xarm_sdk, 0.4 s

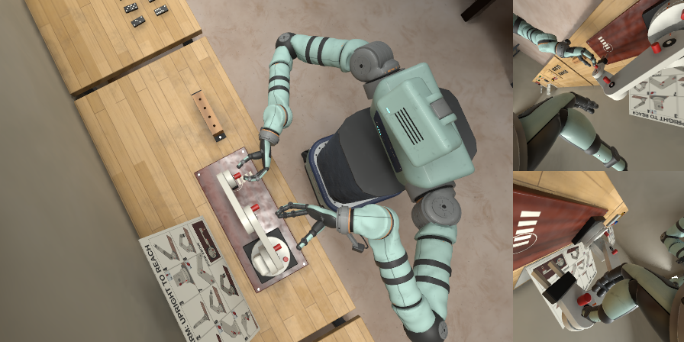R 571 -66 959, 98 17 1, -17 98 0, 27, tips 13 17 105, 18 57 106, 4 57 105. L 518 135 1176, 99 15 0, -13 84 53, 81, tips 13 11 103, 18 -89 104, 3 -90 105. Base. Camera 591 94 2055, -5 -14 -99, -94 34 0
right.set_servo_cartesian([571.2, -66.1, 958.6, 7.0, 89.2, 17.1])
right.set_gripper_position(290)
right.move_thumb(12.9, 17.3, 105.0)
right.move_index(17.6, 57.2, 105.7)
right.move_middle(3.9, 57.5, 105.3)
left.set_servo_cartesian([517.5, 134.6, 1175.8, 89.8, 57.9, 98.4])
left.set_gripper_position(850)
left.move_thumb(12.9, 11.1, 103.1)
left.move_index(17.9, -89.4, 104.1)
left.move_middle(3.3, -89.6, 105.5)
base.move(0.0, 0.0, 0.0)

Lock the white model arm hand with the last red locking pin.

right.set_servo_cartesian([568.2, -68.5, 960.2, 8.7, 89.2, 18.7])
right.set_gripper_position(103)
right.move_thumb(13.0, 26.9, 105.0)
right.move_index(17.6, 46.5, 105.8)
right.move_middle(3.9, 49.4, 105.4)
left.set_servo_cartesian([517.6, 134.5, 1175.8, 89.7, 57.8, 98.4])
left.move_thumb(13.0, 11.1, 103.2)
left.move_index(17.6, -88.7, 104.3)
left.move_middle(3.4, -89.8, 105.4)
base.move(0.0, 0.2, 0.0)
